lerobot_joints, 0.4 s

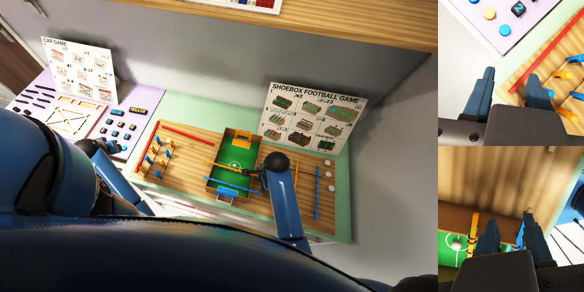R joints -23 -4 108 0 -103 88, 382 -86 117, 0 1 -100, -91 -42 0, 32. L joints 58 -7 119 11 -84 -20, 328 537 196, 40 30 -87, 60 -80 0, 40. Torso joints 802. Base. Camera 93 18 909, 46 13 -88, 28 -96 0
{"right_j1.pos": -23.1, "right_j2.pos": -4.2, "right_j3.pos": 107.8, "right_j4.pos": 0.3, "right_j5.pos": -103.3, "right_j6.pos": 88.2, "right_grip.pos": 34, "left_j1.pos": 58.2, "left_j2.pos": -6.9, "left_j3.pos": 119.5, "left_j4.pos": 10.7, "left_j5.pos": -84.4, "left_j6.pos": -19.8, "left_grip.pos": 43, "t1.pos": 801.9, "forward.pos": 0.0, "left.pos": 0.0, "turn_left.pos": 0.0}

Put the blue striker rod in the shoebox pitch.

{"right_j1.pos": -3.5, "right_j2.pos": -4.4, "right_j3.pos": 106.6, "right_j4.pos": 0.1, "right_j5.pos": -102.1, "right_j6.pos": 40.9, "right_grip.pos": 34, "left_j1.pos": 58.2, "left_j2.pos": -6.9, "left_j3.pos": 119.5, "left_j4.pos": 10.7, "left_j5.pos": -84.4, "left_j6.pos": -19.7, "left_grip.pos": 43, "t1.pos": 801.9, "forward.pos": 0.1, "left.pos": 0.2, "turn_left.pos": 0.0}
